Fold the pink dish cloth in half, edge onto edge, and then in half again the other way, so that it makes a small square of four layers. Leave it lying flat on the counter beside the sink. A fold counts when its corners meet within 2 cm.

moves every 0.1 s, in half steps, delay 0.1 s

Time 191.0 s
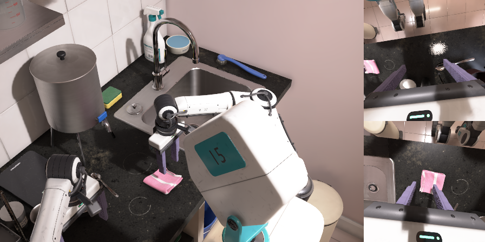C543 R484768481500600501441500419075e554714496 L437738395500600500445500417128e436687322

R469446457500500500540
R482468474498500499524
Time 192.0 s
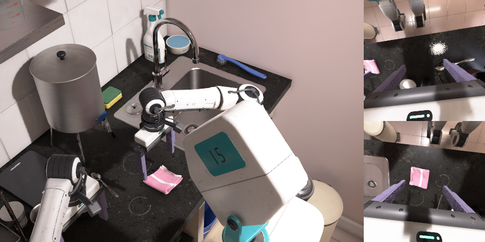C543 R478758472500600500441500419128e547710493 L437738395500600500445500417128e436687322

hold
hold
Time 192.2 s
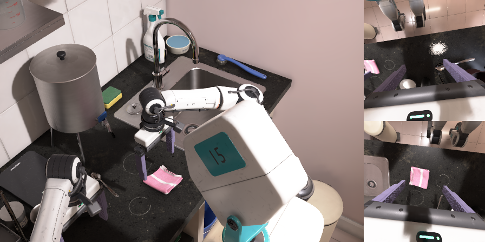C543 R478758472500600500441500419128e547710493 L437738395500600500445500417128e436687322

done
